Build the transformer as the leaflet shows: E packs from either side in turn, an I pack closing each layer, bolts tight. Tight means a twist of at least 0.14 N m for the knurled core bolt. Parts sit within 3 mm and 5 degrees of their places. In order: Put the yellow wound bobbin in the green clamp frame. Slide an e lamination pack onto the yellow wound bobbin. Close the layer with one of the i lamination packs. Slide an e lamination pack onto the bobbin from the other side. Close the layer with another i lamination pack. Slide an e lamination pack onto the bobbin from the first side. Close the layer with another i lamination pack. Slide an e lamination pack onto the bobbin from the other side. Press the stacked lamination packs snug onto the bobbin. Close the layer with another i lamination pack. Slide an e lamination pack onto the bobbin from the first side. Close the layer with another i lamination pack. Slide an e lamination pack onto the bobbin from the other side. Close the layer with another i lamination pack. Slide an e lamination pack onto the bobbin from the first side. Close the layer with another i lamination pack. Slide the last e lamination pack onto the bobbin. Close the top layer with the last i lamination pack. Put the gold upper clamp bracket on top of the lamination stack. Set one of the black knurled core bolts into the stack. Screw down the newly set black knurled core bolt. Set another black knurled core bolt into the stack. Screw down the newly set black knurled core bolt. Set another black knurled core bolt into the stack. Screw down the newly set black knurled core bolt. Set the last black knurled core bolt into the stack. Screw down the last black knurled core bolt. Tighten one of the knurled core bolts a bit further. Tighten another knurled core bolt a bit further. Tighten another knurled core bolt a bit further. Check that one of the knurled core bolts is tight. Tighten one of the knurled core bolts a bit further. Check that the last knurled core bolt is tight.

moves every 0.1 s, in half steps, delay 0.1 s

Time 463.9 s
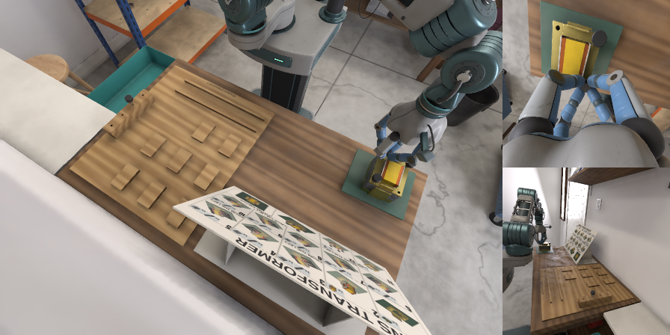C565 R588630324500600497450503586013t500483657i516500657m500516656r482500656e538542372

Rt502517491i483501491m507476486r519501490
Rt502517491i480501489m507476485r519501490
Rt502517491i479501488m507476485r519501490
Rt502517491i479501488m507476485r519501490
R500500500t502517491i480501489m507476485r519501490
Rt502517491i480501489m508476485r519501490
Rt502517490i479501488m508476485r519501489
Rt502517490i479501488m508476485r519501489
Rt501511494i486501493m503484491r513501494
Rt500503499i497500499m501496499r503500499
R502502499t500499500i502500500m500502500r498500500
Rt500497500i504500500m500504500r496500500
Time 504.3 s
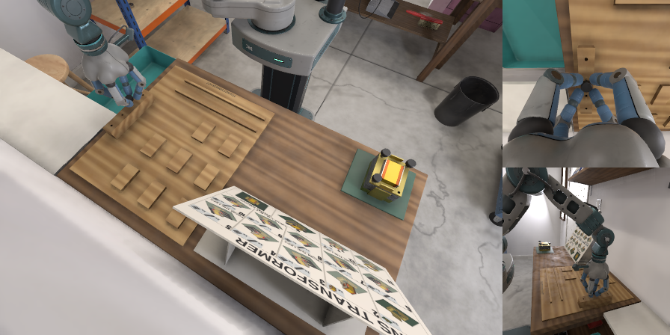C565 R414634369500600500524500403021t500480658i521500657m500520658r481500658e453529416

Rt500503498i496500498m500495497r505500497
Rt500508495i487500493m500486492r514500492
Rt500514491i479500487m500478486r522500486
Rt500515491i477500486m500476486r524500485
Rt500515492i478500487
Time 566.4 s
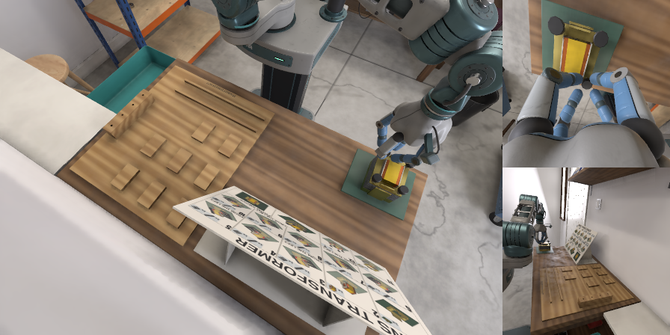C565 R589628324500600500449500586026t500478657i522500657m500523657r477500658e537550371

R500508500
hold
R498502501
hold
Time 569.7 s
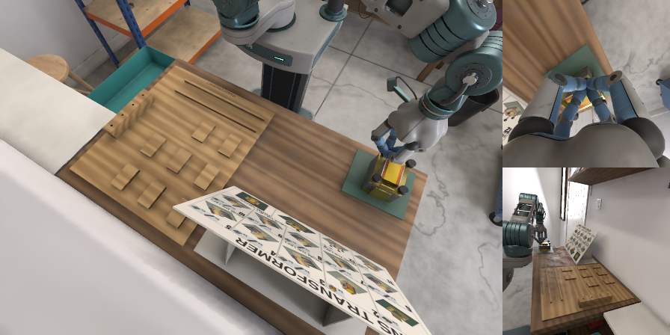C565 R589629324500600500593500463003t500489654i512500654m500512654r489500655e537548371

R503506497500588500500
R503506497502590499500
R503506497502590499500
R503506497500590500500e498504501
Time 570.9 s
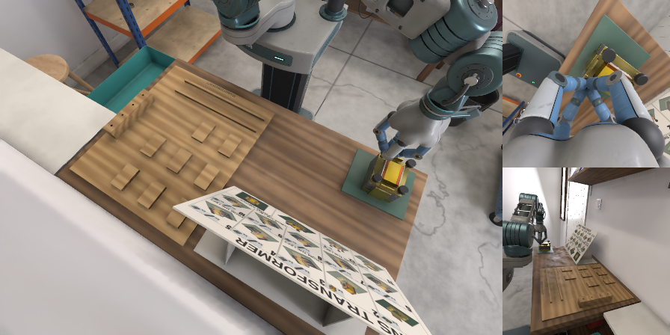C565 R589629324500600501429500430003t500489654i512500654m500512654r489500655e537549371

R503504497500590500500
R502504499499590498500e497502503
R502504499497590500500
R500504497500590500500
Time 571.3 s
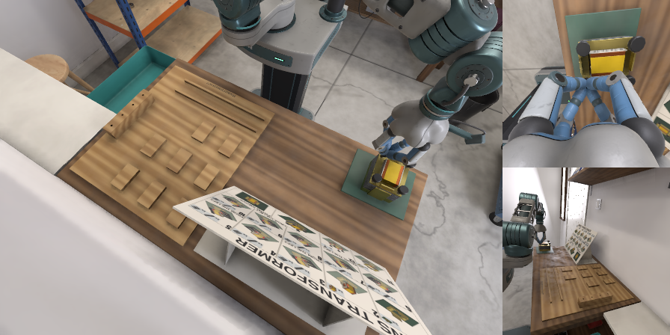C565 R589629324500600500401500488003t500489654i512500654m500512654r489500655e537548371

R500504497500584500500
R502504499500554500500
R502504499500522500500
hold
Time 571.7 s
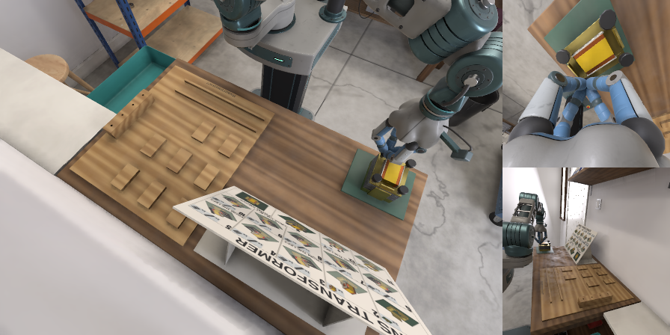C565 R589629324500600501406500535003t500489654i512500654m500512654r489500655e537548371

hold
R500500500500500500500
hold
hold
hold
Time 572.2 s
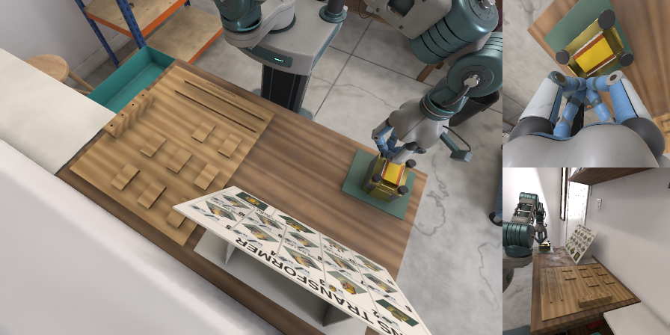C565 R589629324500600501406500535003t500489654i512500654m500512654r489500655e537547371

hold
R500502500t500509494i483500489m500482488r518500488
R500506497498502501500t500499500i496500498m500496497r504500497
Rt500490503i508500502m500508502r491500502
Rt500488503i511500503m500511503r488500503
Rt500491503i513500504r486500504
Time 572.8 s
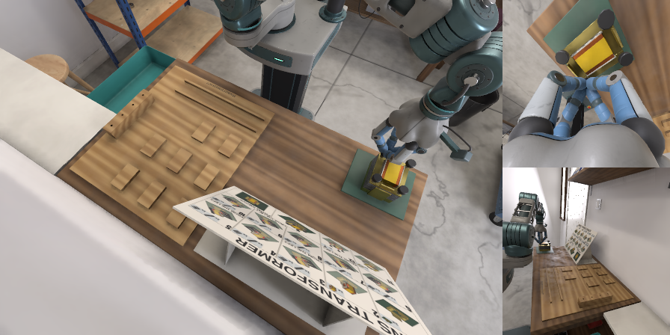C565 R589629324500600500407500535010t500484656i514500655m500514654r488500654e537548371

Ri507500502m500509503r486500504
Ri502500501m500503501r490500503
R498498501r499500500
R498492501r503500500
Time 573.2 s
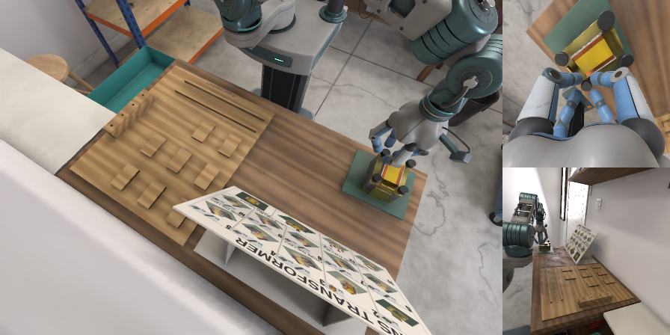C565 R589630323500600500407500536026t500478657i523500657m500523658r474500658e537548371

R500486500r504500499
R500488500
hold
hold
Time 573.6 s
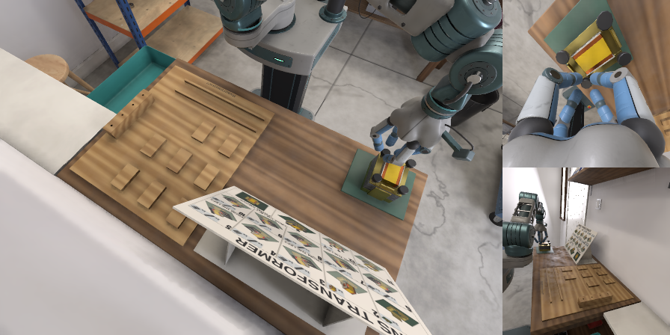C565 R589628324500600500407500536026t500478658i523500657m500523658r477500658e537547371

R500490500
R502480499500496500500
R502468499500482500500
R504462499500466500500
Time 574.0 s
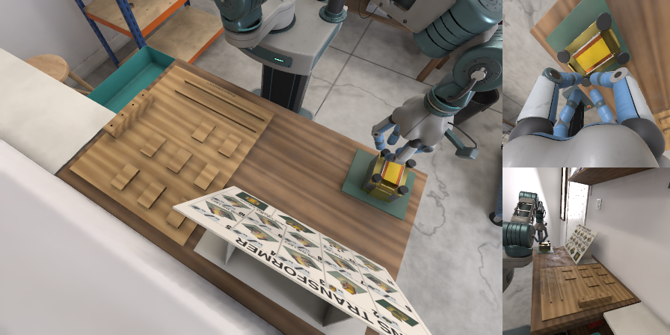C565 R589625323500600500406500535026t500478658i523500657m500523658r477500657e537546371

R506464498500446500500
R506476498500426500500
R507488497500416500500
R507494497500412500500e505512496
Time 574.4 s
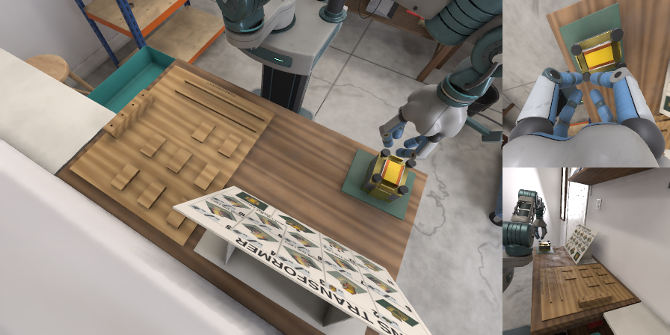C565 R590618323500600500400500496026t500478658i523500657m500523658r477500657e537544372

R507498497500410500500
R506502495500410500500
R507502497500410500500
R507502497500412500500
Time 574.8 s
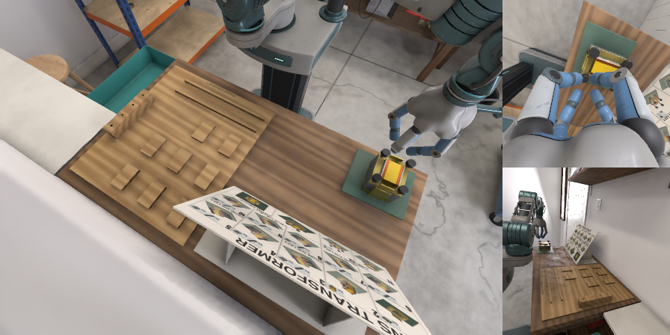C565 R592618322500600500430500429026t500478658i523500657m500523658r477500657e539546371

R506500495500412500500
R507500497500410500500
R507500497500410500500e506512495
R507498497500410500500
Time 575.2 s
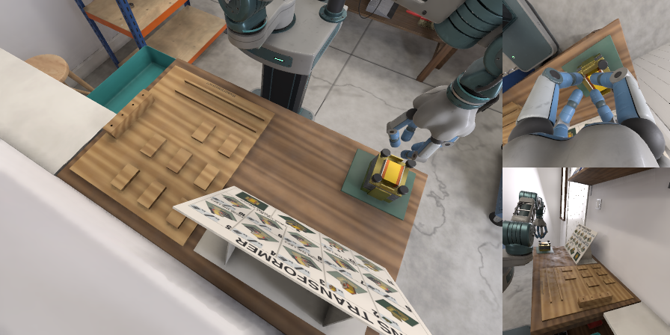C565 R593618321500600500481500402026t500478658i523500657m500523658r477500657e540546370

R507498497500410500500
R509496495500410500500
R507498497500412500500
R507498497500412500500
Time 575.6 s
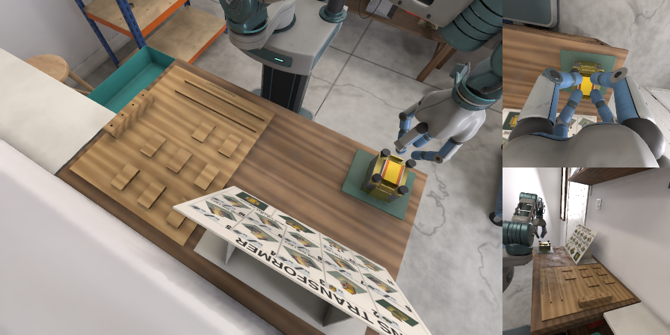C565 R595618320500600500547500412026t500478658i523500657m500523658r477500657e541547369

R507500497498410501500
R507502497498410501500
R507502497500410500500e507508497
R506502495500410500500e506512495
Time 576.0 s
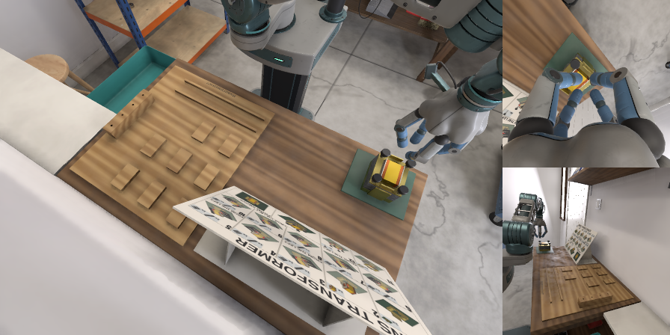C565 R597618320500600500592500460026t500478658i523500657m500523658r477500657e543548368

R506502495500412500500e506512495
R507502497500412500500
R507502497500410500500
R507500497500410500500
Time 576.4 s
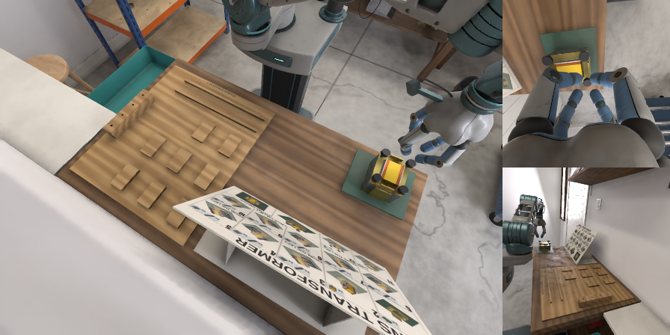C565 R598618319500600500597500525026t500478658i523500657m500523658r477500657e545550367

R507500497500410500500
R507500497499410498500
R507498497499410498500
R507496497498412501500
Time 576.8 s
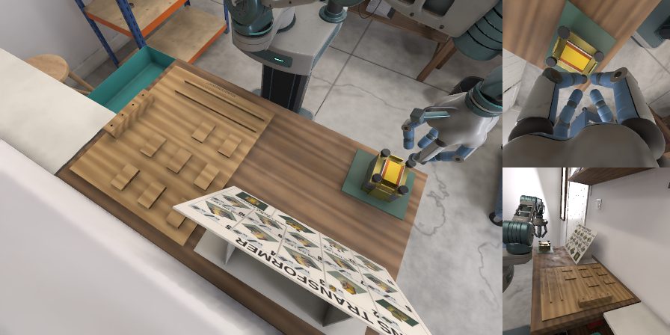C565 R600618318500600500559500581026t500478658i523500657m500523658r477500657e546551366

R507498497498412501500
R507502497500412500500e506508498
R506506498500414500500e506512498
R507512497500420500500
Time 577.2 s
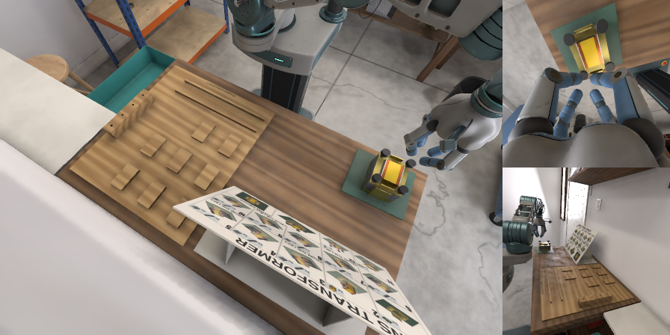C565 R601618317500600500497500600026t500478658i523500657m500523658r477500657e548552365

R506522498500434500500
R503532497500450500500
R502534499499470498500
R500532500499488498500
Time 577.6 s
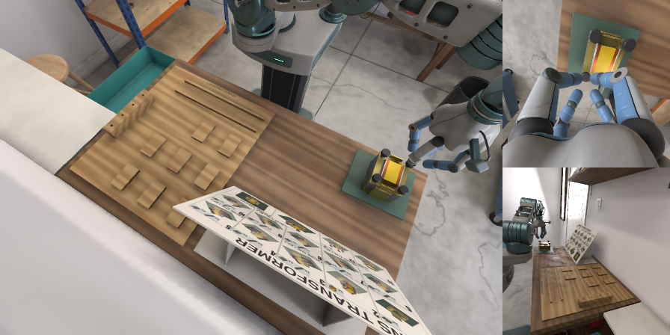C565 R603623316500600500449500586026t500478658i523500657m500523658r477500657e549554364

R500524500500496500500
R500518500
R500510500
hold
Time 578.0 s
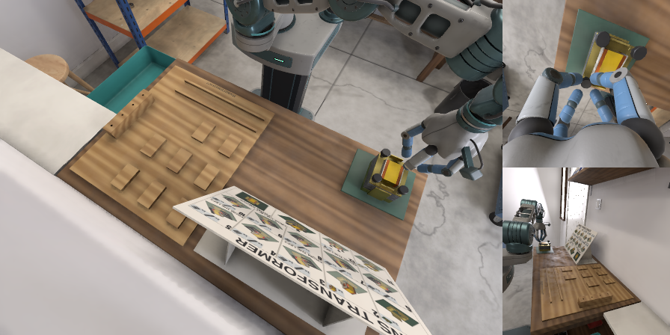C565 R603628316500600500443500582026t500478658i523500657m500523658r477500657e550556364

hold
hold
R500504500
R500508500
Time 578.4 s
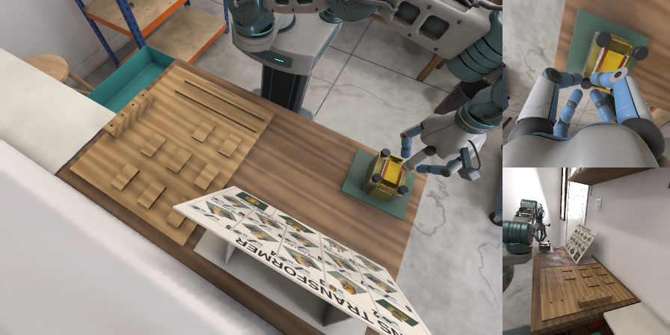C565 R603629316500600500444500583026t500478658i523500657m500523658r477500657e549556364

hold
R500502500
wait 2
Rt500505500i495500500m500495500r505500500
hold
